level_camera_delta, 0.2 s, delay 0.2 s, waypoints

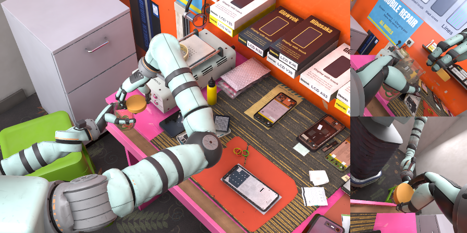R -170 1056 924, 0 100 1, -98 0 -18, 49, tips 12 7 104, 18 69 105, 4 69 105. L -186 1119 940, 100 -2 -7, -7 -3 -100, 29, tips 13 -11 106, 18 -56 104, 4 -50 105. Camera 1262, -4 77 64, 100 6 0

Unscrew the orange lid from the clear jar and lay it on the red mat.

R540507483499535500486t505540488i499472493m501484496 L500500501500500500485t502472496i499518495m499509497
